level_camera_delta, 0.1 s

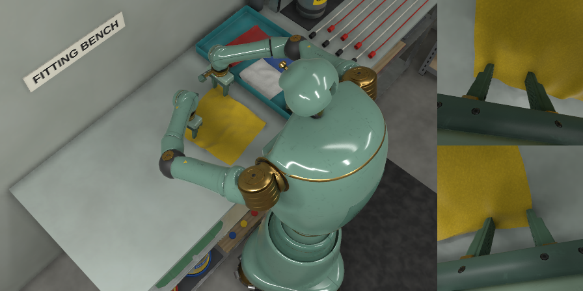R 16 1555 1153, 2 100 0, -72 1 69, 50. L -110 1557 946, 0 100 0, 83 0 -56, 50. Base. Camera 2330, 1 87 49, 100 -1 0

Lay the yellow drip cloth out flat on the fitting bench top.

R501503500500500500500 L500503500500500500500 B500500500
